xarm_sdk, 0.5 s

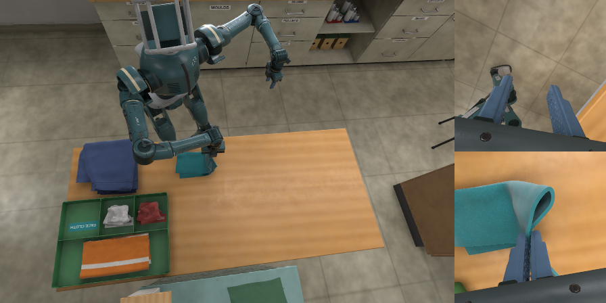R 428 -76 126, -3 -4 -100, 56 83 -5, 4. L 307 448 175, 1 0 -100, 94 -34 1, 44. Base. Camera 782 -398 1323, -24 30 -92, 64 76 8
right.set_servo_cartesian([427.6, -76.5, 126.2, -177.3, 0.0, 146.2])
right.set_gripper_position(34)
left.set_servo_cartesian([306.9, 447.6, 175.3, 179.7, 0.0, 70.4])
left.set_gripper_position(341)
base.move(0.0, 0.0, 0.0)

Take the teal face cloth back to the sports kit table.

right.set_servo_cartesian([450.8, -44.8, 88.4, -175.5, 0.2, 146.4])
right.set_gripper_position(0)
left.set_servo_cartesian([306.8, 447.5, 175.4, 179.7, 0.0, 70.4])
